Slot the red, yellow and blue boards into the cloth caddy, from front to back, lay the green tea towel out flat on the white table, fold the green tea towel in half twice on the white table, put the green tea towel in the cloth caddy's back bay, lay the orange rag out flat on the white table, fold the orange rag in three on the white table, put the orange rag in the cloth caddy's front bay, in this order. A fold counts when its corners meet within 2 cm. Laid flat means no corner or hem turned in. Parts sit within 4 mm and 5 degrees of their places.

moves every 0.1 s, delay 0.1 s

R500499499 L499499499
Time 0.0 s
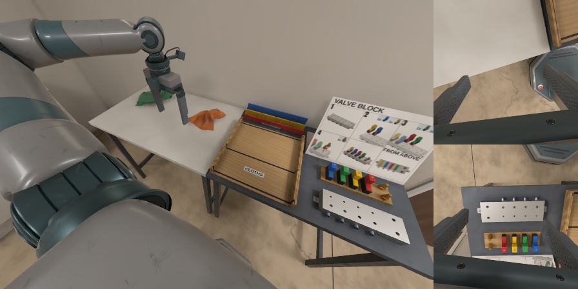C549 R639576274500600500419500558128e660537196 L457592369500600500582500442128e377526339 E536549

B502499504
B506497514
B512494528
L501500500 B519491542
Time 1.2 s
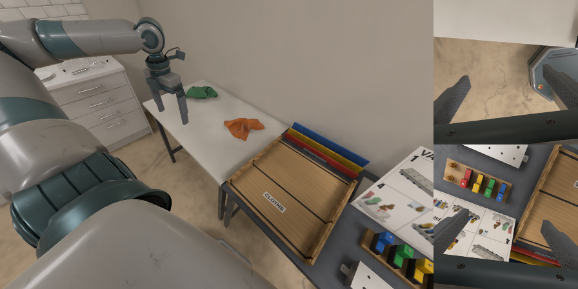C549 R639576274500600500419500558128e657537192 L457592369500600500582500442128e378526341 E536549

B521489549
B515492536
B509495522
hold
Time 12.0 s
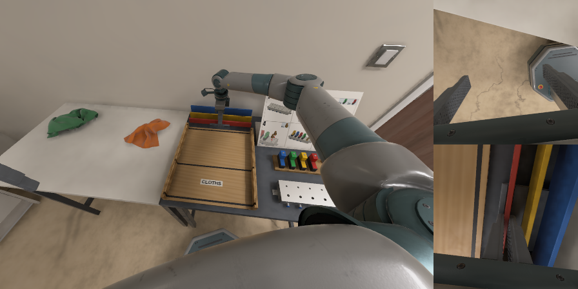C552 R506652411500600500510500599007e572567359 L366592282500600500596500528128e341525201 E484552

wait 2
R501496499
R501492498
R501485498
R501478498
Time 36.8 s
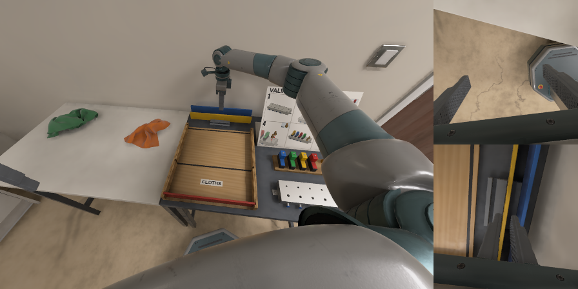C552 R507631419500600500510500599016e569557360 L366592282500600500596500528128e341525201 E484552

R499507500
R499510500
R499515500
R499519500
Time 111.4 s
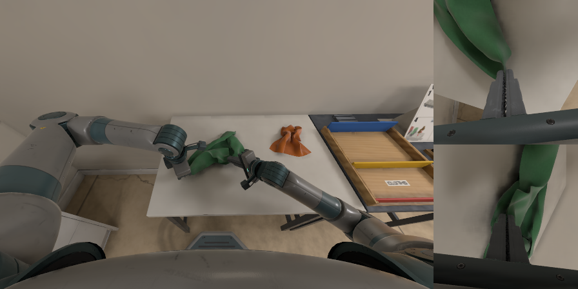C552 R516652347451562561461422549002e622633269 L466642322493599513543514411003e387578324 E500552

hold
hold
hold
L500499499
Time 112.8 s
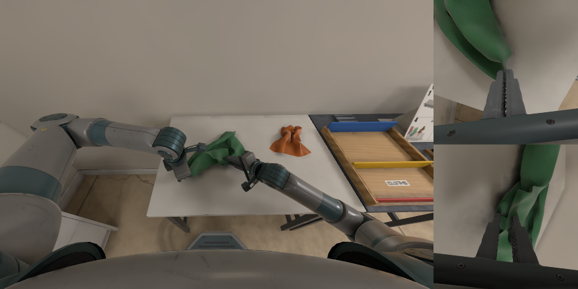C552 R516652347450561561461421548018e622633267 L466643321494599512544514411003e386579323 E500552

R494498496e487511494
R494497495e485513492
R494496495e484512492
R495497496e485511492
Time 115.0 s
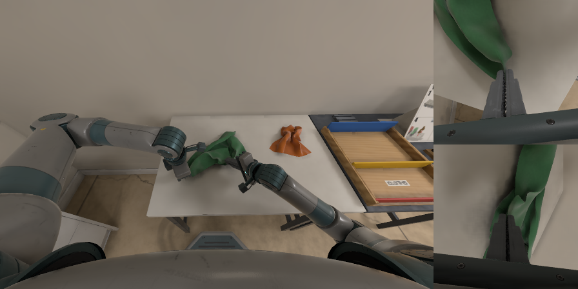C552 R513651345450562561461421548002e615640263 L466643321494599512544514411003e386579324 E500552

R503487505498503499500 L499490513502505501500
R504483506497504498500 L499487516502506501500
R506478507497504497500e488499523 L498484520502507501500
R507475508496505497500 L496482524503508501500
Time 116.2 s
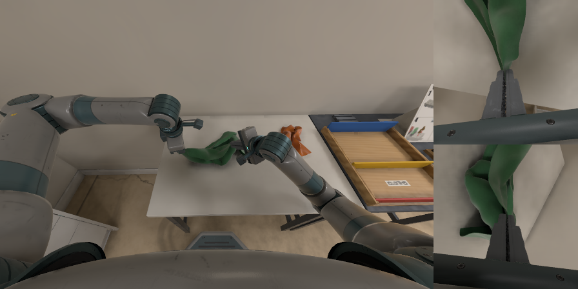C552 R519629355466573560466431564002e604634289 L464626343495597523521523405003e383564325 E500552

R508469514492513497500e490461554 L498472525507506501500
R507469515492513497500e490458552 L499472525507506501500
R506469514493512497500e491456549 L498473524507506501500
R506469514493512497500e493454546 L498473523507506501500
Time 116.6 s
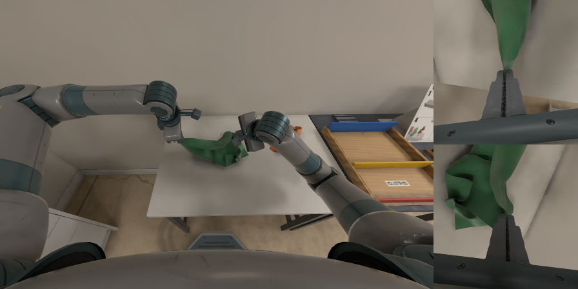C552 R522620360477578558473438574002e600623305 L463618351496595530514530406003e382558324 E500552

R506470513493512497500e501446544 L497473522507506501500
R507470513493512498500e507439541 L497473522507506500500
R508473512494511498500e510440535 L498475520506505500500
R508476511494510498500e509446528 L499478518505505500500
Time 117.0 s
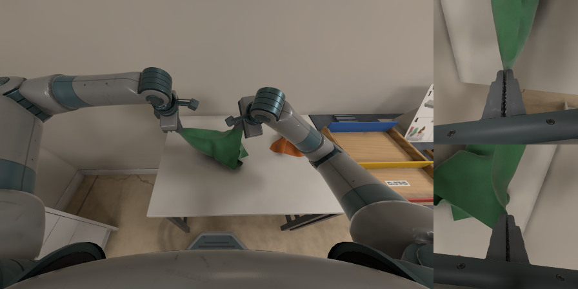C552 R523610364487583554482444581002e599607320 L462610359497593537508537408003e380553324 E500552

R506480508495508499500e506456521 L499481515505504501500
R504483506496507499500e504464515 L499485512504503501500
R503488503497505499500e504472510 L499489509
R502491502e504478507 L499491506502501500500
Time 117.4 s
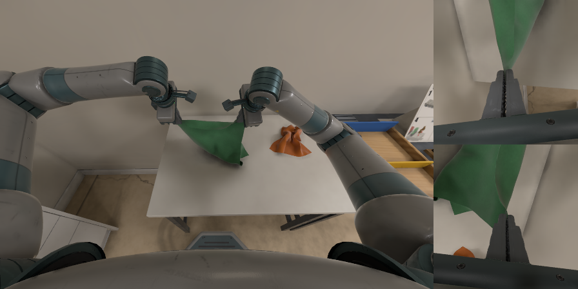C552 R525604367493586551488449585002e602592328 L461604364498591542504542409003e379550323 E500552

R501495500499502500500
L500497501501501500500
hold
hold
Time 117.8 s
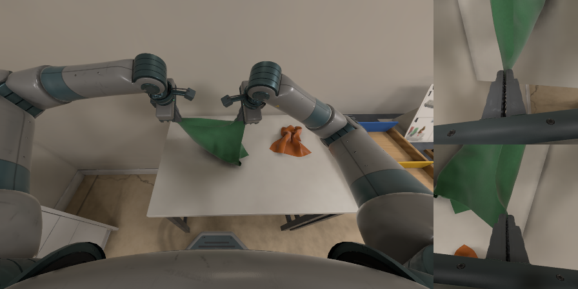C552 R525603367495587550490450586002e602586330 L461603365499590543503543410003e379549323 E500552

hold
hold
hold
hold
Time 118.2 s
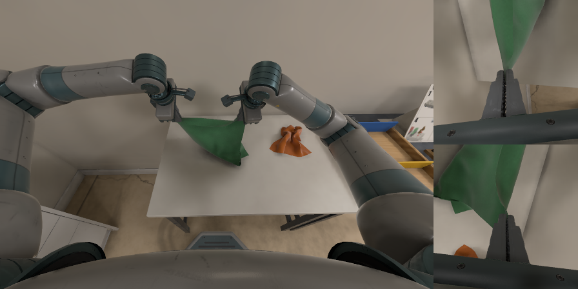C552 R525603368495587550490450586002e602586330 L461603365499590543503543410003e379549323 E500552

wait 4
L501498499
R501495499e501495500 L501494499e501496501
R501489499e501489500 L501489499e501490501
R501482499e501482500 L500481498e501483501
R500475498e500476500 L500475498e501477501
R500468498e499471501 L500468498e501472501
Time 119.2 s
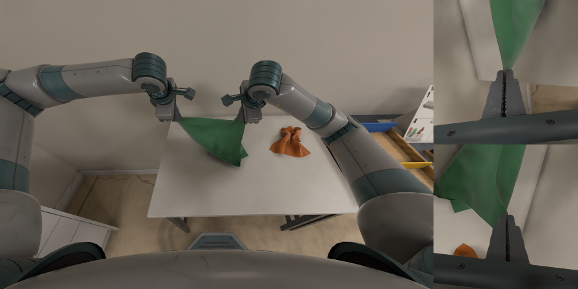C552 R526603368495587550490450586002e603586330 L461603365499590543503543410003e379548323 E500552

R500465499e499469501 L500465499e501470501
R500466499e499468501 L500465499e501469501
R500468499e500470500 L500468499e501470501
R500468499e500469500 L501468499e501470501
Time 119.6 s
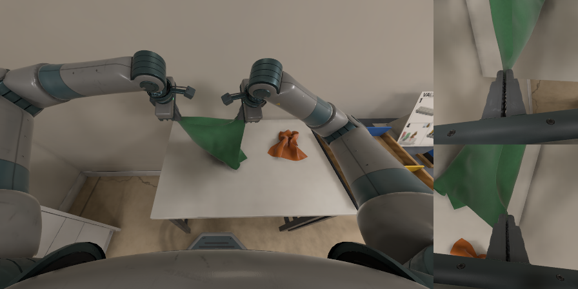C552 R526601368495587550490450586002e602585330 L461601365499590543503543410003e379548323 E500552

R500468499e500470500 L501468499e501470501
R501468499e500470500 L501468499e501470501
R501471498e501472500 L500470499e501472501
R501473498e501474500 L500472499e501474501
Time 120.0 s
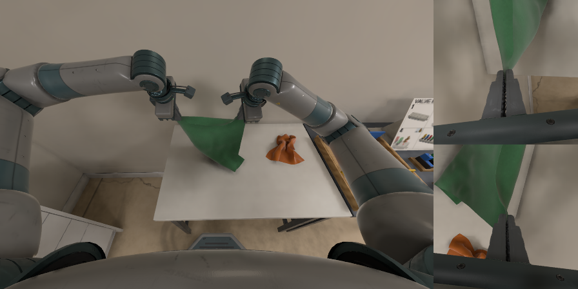C552 R525601368495587550490450586002e602585330 L461601365499590543503543410003e379547323 E500552

R500474499e500475500 L500474499e501476501
R500473499e500475500 L500473499e501475501
R500474499e500475499 L500474498e501476501
R500472498e500473499 L500472498e501474501
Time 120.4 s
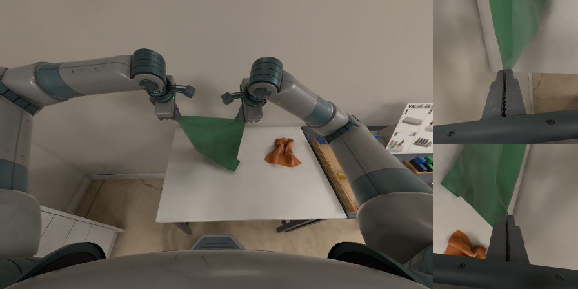C552 R526601367495587550490450586002e602584330 L461601365499590543503543410003e379547323 E500552

R500470498e500471499 L500470498e501472501
R501469498e500470500 L501469499e501471501
R501471499e500472500 L501471499e501472501
R501474499e501475499 L501474499e501475501
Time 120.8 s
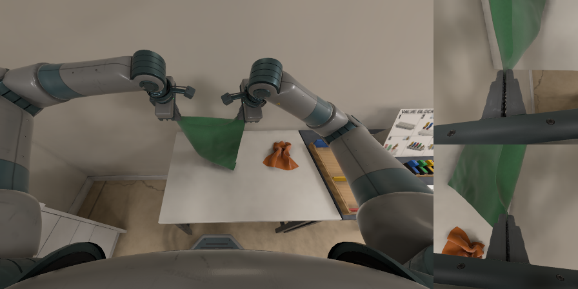C552 R525601367495587550490450586002e602585330 L461601365499590543503543410003e379548322 E500552

R500479499e501478498 L500479499e501478501
R500486499 L500485499
L500492498
hold
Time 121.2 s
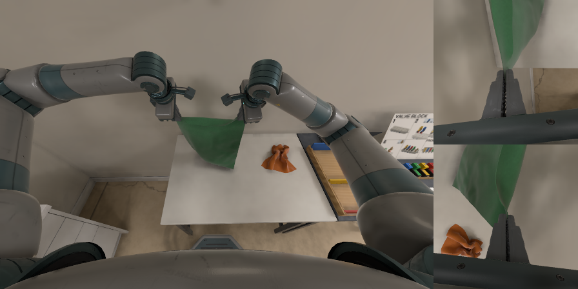C552 R525602367495587550490450586002e603585330 L461602365499590543503543410003e379548322 E500552

hold
hold
hold
hold
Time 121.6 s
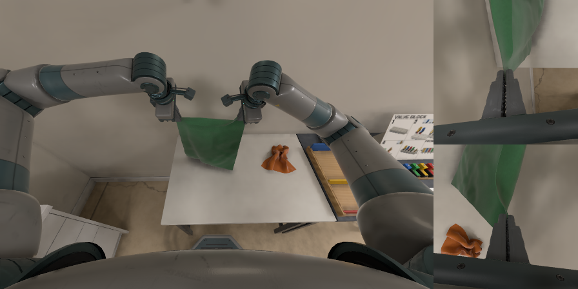C552 R526603367495587550490450586002e603586329 L461602365499590543503543410003e379548322 E500552

hold
hold
hold
hold
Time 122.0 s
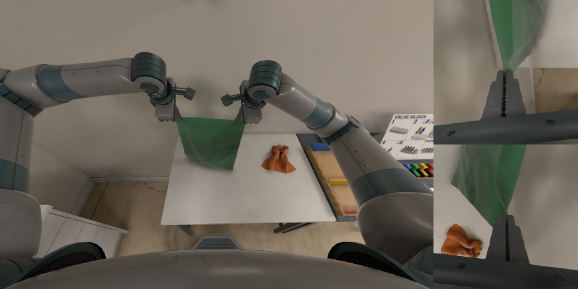C552 R525603367495587550490450586002e603585330 L461602365499590543503543410003e379548322 E500552

hold
hold
hold
hold
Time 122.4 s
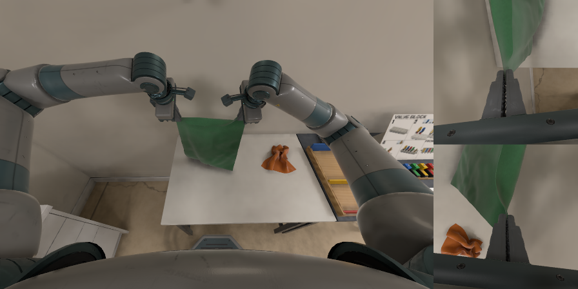C552 R525603367495587550490450586002e603585330 L461602365499590543503543410003e379548322 E500552

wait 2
R500497499e502495500 L500498499
R500496500e504490501 L500497500
R501493501e506485502 L500494501
R502491503500501500500e506483503 L501492502501500500500
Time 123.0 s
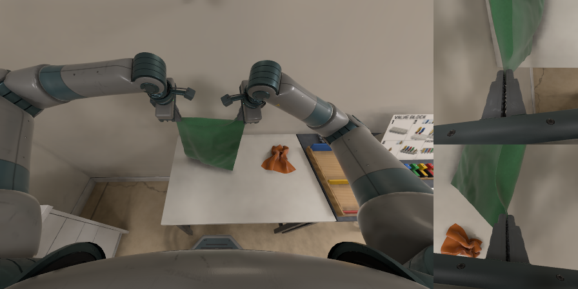C552 R525603368495587550490450586002e603585330 L461602365499590543503543410003e379548322 E500552

R502487505e506480504 L501487504502500500500
R503484507501501500500e506477505 L501484506
R503480508501502501500e507471505 L501481509503500500500
R503477510e508466505 L500478511503500500500
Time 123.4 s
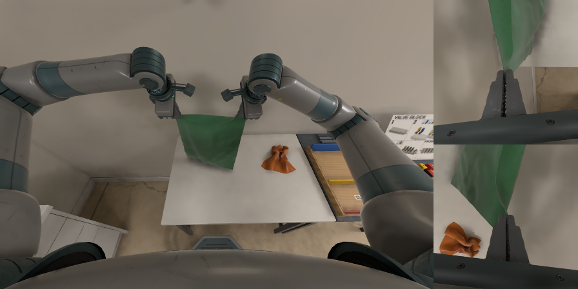C552 R526599370495586550491450586002e605579331 L461599367499590544503544410003e379547322 E500552

R503474513501502501500e509461505 L500475515504500500500
R504473516502502501500e508459503 L500473518504500500500
R504474519502502500500e507459503 L501473521504500500500
R504475523502502500500e506459502 L502475524504500500500
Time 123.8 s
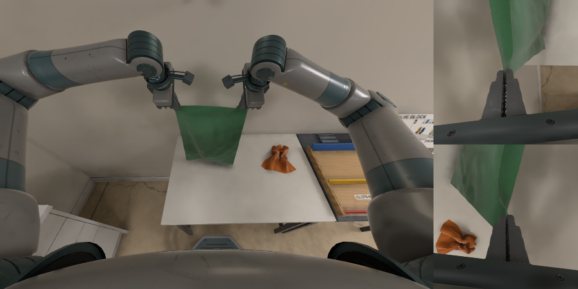C552 R527591374496586551493448585002e607567333 L461591372499588547503547412003e380543323 E500552

R504479527502502500500e505464501 L502481527504500500500
R504483530502502501500 L501484530504500500500
R503488532 L501488532
R503492534502501501500 L500492533503500501500
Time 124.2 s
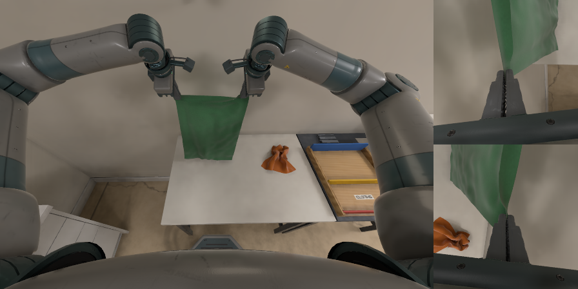C552 R528585383497585553495447585002e609555333 L461586381499586550503550414003e382540324 E500552

R502494534502501500500 L501494533503500501500
R501496534502501500500 L501496533503500500500
R501497534502501500500 L500498533503500500500
R501497534502501500500 L500499534503500500500
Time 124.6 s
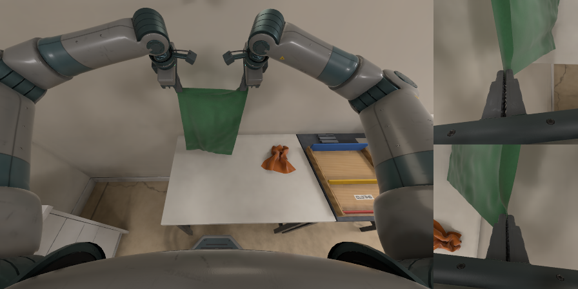C552 R528584394497584554496446584002e607554334 L462584392498585552502552415003e384540325 E500552

R502497533502501500500 L500498533503500500500
R502497532502501500500 L500497532504500500500
R502497530502501500500 L500496530
R501497528502501500500 L501496528503500500500
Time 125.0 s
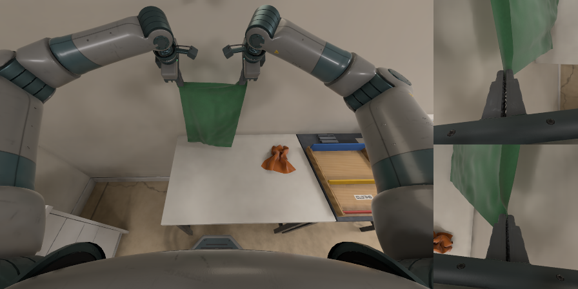C552 R528583405497583555497445583002e605553335 L461584403498584555502555416003e388541327 E500552

R502497525502501500500 L501496524
R502497521 L501496521502500500500
R502497516501501500500 L501496517502500500500
R501497512501501500500 L501497513
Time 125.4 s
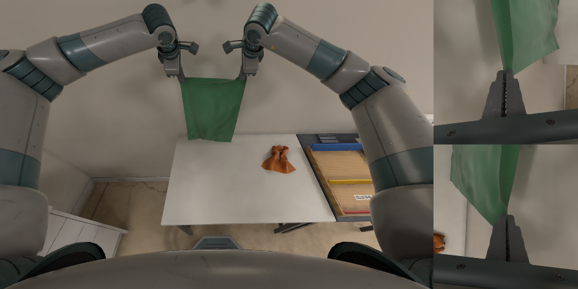C552 R529583413498583556497444583002e602552336 L462583411498583556502556417003e391541329 E500552

R501498508 L500498509
R501499505 L500499506
L500499503501500500500
hold
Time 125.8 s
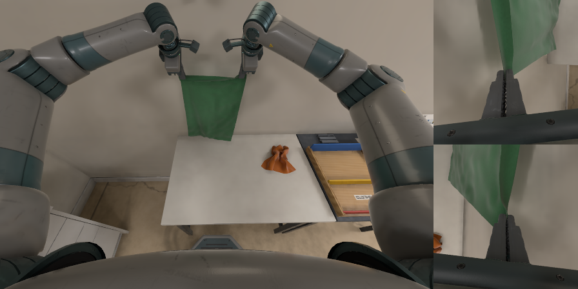C552 R529583417498582557498443582002e600552337 L462583415498582557502557418003e392542330 E500552

hold
hold
hold
hold
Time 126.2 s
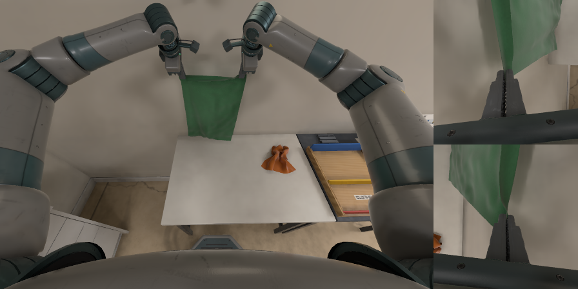C552 R529583417498582557498443582002e600552337 L462583415499582557502557418003e393542330 E500552

hold
hold
hold
L500498498
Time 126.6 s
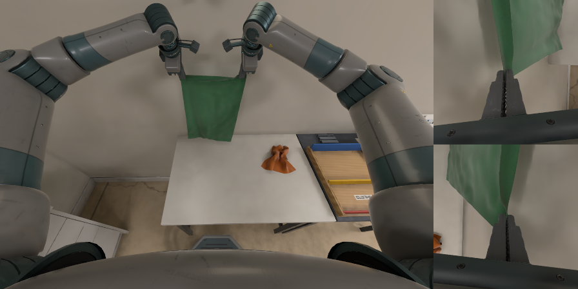C552 R529583417498582557498443582002e600552337 L462583415499582557502557418003e393542330 E500552

hold
hold
hold
hold
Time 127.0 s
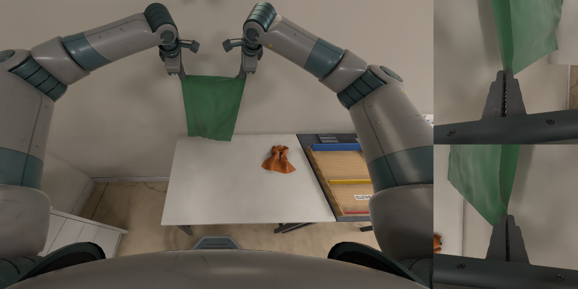C552 R529583417498582557498443582002e600552337 L462583415499582557502557418003e392542330 E500552

L500499498
hold
hold
hold
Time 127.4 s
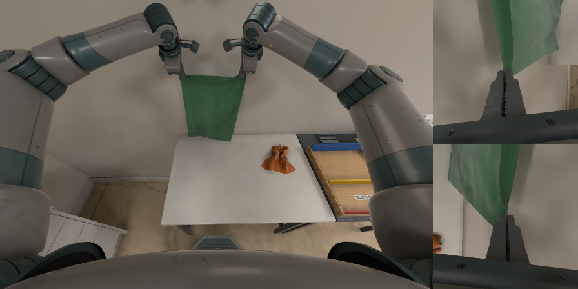C552 R529583417498582557498443582002e600552337 L462583415499582557502557418003e392542330 E500552

hold
hold
hold
hold
hold
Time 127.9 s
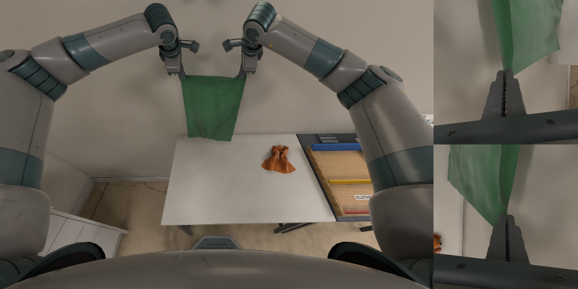C552 R529583417498582557498443582002e600552337 L462583415499582557502557418003e392542330 E500552

hold
hold
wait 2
R501499500 L500499499
R501499502 L500501501
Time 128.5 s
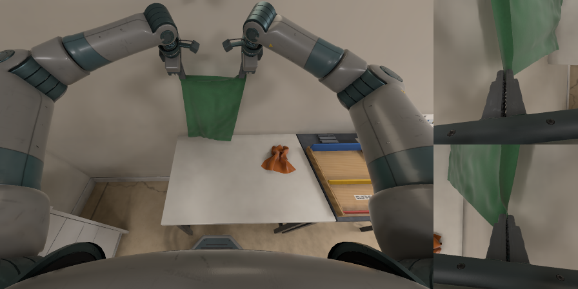C552 R529583417498582557498443582002e600552337 L462583415499582557502557418003e392542330 E500552

R500500504 L500503504
R500501507 L500505507
R500503510 L501507510
R500504512501500500500 L501509512
